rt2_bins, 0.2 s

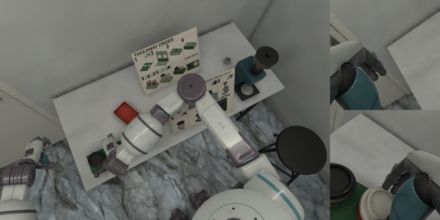R 635 159 901, 0 0 -100, 97 -22 0, 63, tips 21 16 153, 29 99 154, 6 101 155. L 775 400 1020, 0 0 -100, -98 22 0, 89, tips 21 -3 153, 30 -112 154, 6 -112 154. Base. Camera 326 70 2030, 27 -22 -94, -61 -79 1

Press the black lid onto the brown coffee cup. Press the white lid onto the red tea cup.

0 128 128 125 128 128 128 151 128 128 128 128 128 128 128 128 128 128 128 128 128 128 128 66 128 128 128 128 128 128 128 128 128 128 128 128
